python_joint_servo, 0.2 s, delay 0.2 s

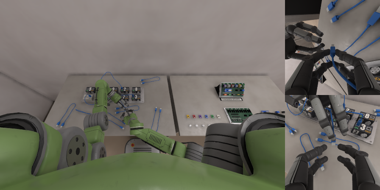R joints -63 -54 75 62 -14 -56 151, 343 122 103, 58 36 -73, 50 -87 -3, 26, tips 18 -21 146, 18 21 146, -18 21 147, -18 -21 146. L joints 13 -6 58 28 96 -149 -89, 406 137 106, -38 -63 -68, 62 36 -69, 6, tips 18 11 146, 18 -11 145, -18 -4 146, -18 5 145. Torso joints 818. Base. Head 0 60. Camera 98 0 848, 49 0 -87, 0 -100 0
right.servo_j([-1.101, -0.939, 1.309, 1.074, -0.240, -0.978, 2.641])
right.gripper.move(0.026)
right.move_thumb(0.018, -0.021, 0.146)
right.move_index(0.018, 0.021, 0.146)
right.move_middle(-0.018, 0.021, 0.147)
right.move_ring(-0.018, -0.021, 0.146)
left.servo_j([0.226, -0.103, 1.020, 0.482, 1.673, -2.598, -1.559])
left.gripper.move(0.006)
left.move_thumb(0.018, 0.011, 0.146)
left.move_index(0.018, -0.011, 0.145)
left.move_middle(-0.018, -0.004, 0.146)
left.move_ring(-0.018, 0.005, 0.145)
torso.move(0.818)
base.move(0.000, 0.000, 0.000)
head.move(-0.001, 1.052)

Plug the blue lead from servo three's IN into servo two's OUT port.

right.servo_j([-0.999, -0.890, 1.498, 0.960, 0.067, -1.421, 2.578])
right.gripper.move(0.027)
left.servo_j([0.152, 0.138, 0.754, 0.660, 1.467, -2.418, -1.885])
left.gripper.move(0.000)
left.move_thumb(0.018, -0.018, 0.127)
left.move_index(0.018, 0.031, 0.116)
left.move_middle(-0.018, 0.036, 0.114)
left.move_ring(-0.018, -0.033, 0.115)
head.move(-0.003, 1.053)
